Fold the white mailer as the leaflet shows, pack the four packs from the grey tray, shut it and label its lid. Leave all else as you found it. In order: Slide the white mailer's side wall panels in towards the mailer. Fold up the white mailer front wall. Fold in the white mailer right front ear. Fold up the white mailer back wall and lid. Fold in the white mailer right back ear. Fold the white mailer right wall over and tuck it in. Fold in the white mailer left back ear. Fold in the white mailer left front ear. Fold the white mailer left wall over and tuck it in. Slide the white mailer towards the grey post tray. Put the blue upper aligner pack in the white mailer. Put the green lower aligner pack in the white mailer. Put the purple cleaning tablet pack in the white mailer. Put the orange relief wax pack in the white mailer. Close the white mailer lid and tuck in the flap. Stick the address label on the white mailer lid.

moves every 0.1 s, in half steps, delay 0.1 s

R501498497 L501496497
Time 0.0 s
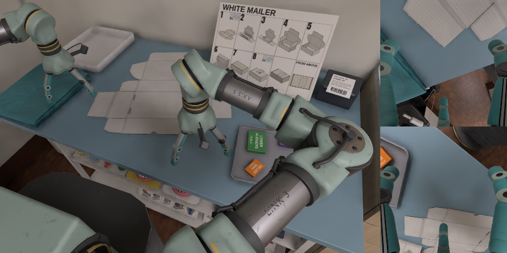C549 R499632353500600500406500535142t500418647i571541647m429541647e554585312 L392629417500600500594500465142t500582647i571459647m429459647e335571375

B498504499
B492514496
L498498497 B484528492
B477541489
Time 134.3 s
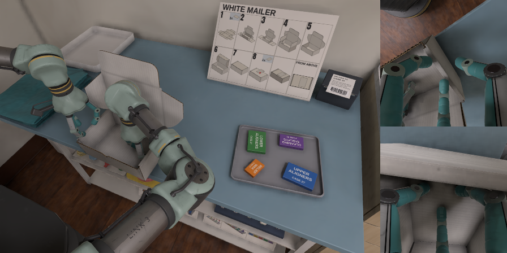C549 R452659372500600502424502435046t500467645i524516644m472512644e493615316 L408640383501600499411501546042t500530646i526486646m475487646e338571384

R501434490 L502500489485500477500t500501500i501496502m497494503e452526500
R500388493 L506500484479500461500m496494503
R500352493 L506506477476500453500t500499500i500496502m496494503
R506346480500508500500m499501500e527372511 L505534478480500463500i499501500m498497501
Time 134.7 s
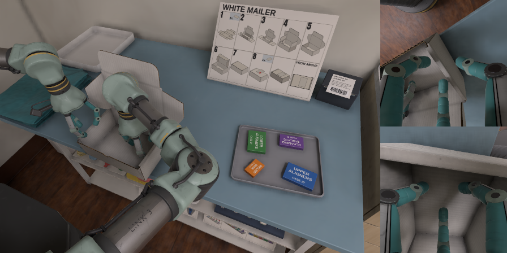C549 R453651372500600500425500434054t500465646i530518646m470517646e495609317 L409640382513599492412515545047t500531646i527483648m473483648e333573384

R517356460500518500500t500502500i498498500m502499500e534378494 L502556484488500474500t500497500i494505498m507506498
R538388430500538500500t500504499i494496498m507496498 L498556494t500496500i493506498m508507498
R558424399498554501500t500502500i498498500m503499500 L497536499t500496500m507506498
R572450376498566501500t500503501i498499501m502499501 Lt500496500i496503500m506504499
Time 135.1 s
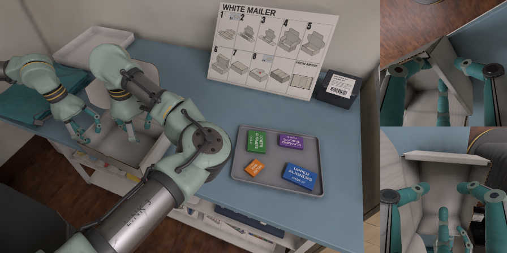C549 R457629364501600501416501446046t500468646i526515645m474515646e504586314 L409648380527595485415531543034t500526646i521488646m479487647e324585383

R576464364498572501500t500501500i498499500m502499500 L499502498t500496500i496502500m505503499
R575468362498574501500t500509498i488493496m512493496 Lt500496500i496502500m504503500
R572472369498572501500t500502500i499499500m501499500e574460380 Lt500496500i496503500m504502500
R552480404498554501500t500507498i492495497m508495497 Lt500496500i496503500m504502500
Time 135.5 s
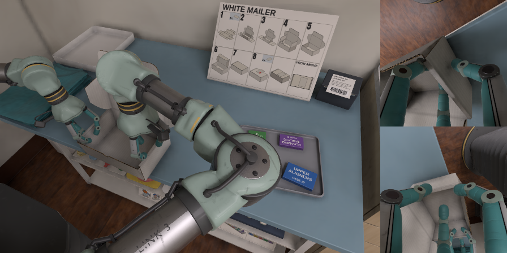C549 R468623344500600501402501481033t500473645i520512644m480512645e518577296 L409648380527595485415531543023t500521646i516490647m484491647e323585383

R529488443t500500501i503502502m497502502 Lt500496500i496503500m504503500
Rt500504500i495497499m505497499 Lt500496500i495503500m504503500
R503498493t500498502i504502502m496503502 Lt500496500i495503500m504503500
Lt500501500i495503500m505503500
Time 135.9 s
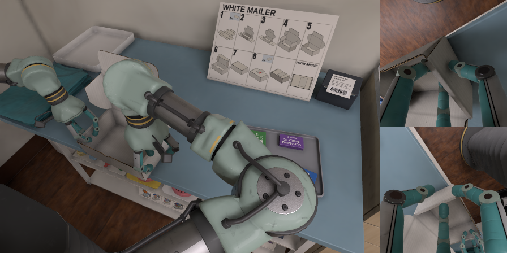C549 R472622337500600500400500495030t500476646i519511645m481511645e522576289 L409648380527595485415531543015t500517647i513493647m488492647e323585383

Li494504499m505504499
Li494504499m506504499
Li494504499m506504499
R501498497 L498498497t500499500i498502499m502502499
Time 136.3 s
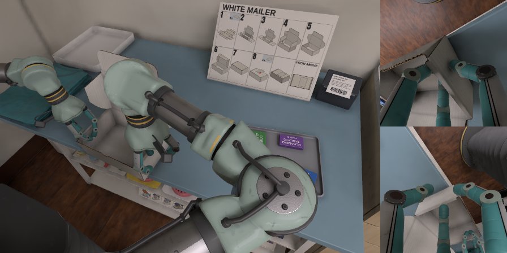C549 R472622337500600500400500495037t500473647i523513646m477514646e522575288 L409648380527595485415531543009t500519647i508495648m492495647e323585383

R501496497 L496498498t500491496i489507492m511507492
Lt500483492i480512484m520512484
L496498498t500478488i475515478m525515479
L498498497i476514480
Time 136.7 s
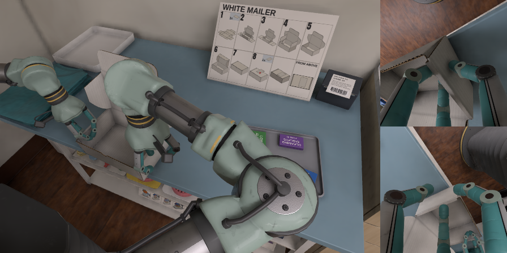C549 R473622337500600500400500495037t500473647i523513646m477514646e522575288 L409648380527595485415531543004t500517646i505496646m494496646e323585383

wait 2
L499486498t500478489i474516478m526516478
L499476498500498500500t500477487i473517476m527517476
L496466501500494500500i472517475m527517475
L491464501500488500500
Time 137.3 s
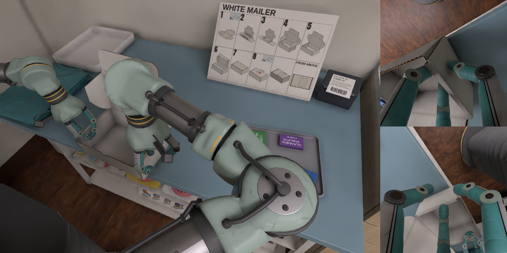C549 R473622337500600500400500495037t500473647i523513646m477514646e522575288 L409647380526595485415530543004t500516645i505496646m495496646e323585383

L491472501
L494482502499492498500m528517475
L496490501
hold
